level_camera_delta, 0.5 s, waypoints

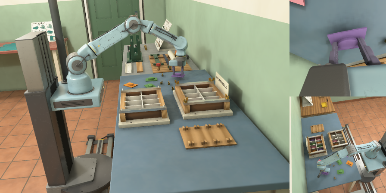R 206 560 1679, 1 100 0, -94 1 34, 45. Base. Camera 603, -3 39 92, 100 7 0

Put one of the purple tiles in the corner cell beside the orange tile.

R470449461500495500491 B500500500
